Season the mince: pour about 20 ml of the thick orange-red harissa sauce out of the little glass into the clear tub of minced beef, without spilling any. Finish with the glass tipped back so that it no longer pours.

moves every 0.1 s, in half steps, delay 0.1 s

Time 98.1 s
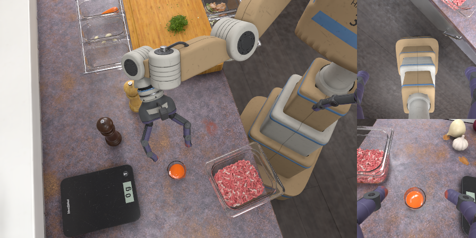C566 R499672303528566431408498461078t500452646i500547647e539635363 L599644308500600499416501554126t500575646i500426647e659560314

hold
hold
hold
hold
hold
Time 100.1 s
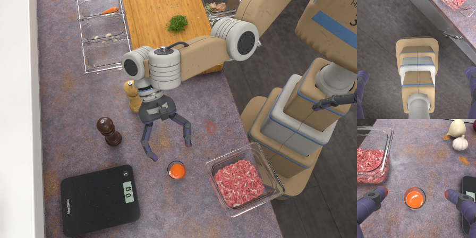C566 R499672303528566431408498461078t500452646i500547647e539635363 L599644308500600499416501554126t500575646i500426647e659560314

hold
hold
hold
hold
hold
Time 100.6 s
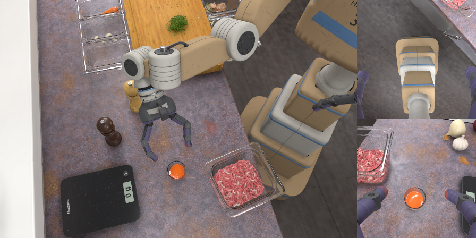C566 R499672303528566431408498461078t500452646i500547647e539635363 L599644308500600499416501554126t500575646i500426647e659560314

hold
hold
hold
hold
hold
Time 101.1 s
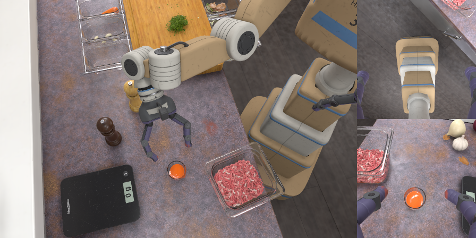C566 R499672303528566431408498461078t500452646i500547647e539635363 L599644308500600499416501554126t500575646i500426647e659560314

hold
hold
hold
hold
hold
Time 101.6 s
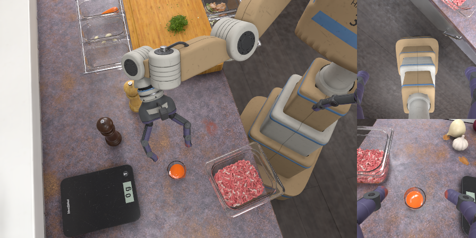C566 R499672303528566431408498461078t500452646i500547647e539635363 L599644308500600499416501554126t500575646i500426647e659560314

hold
hold
hold
hold
hold
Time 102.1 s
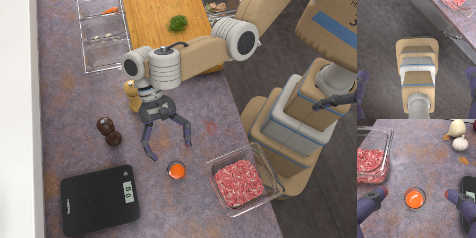C566 R499672303528566431408498461078t500452646i500547647e539635363 L599644308500600499416501554126t500575646i500426647e659560314

hold
hold
hold
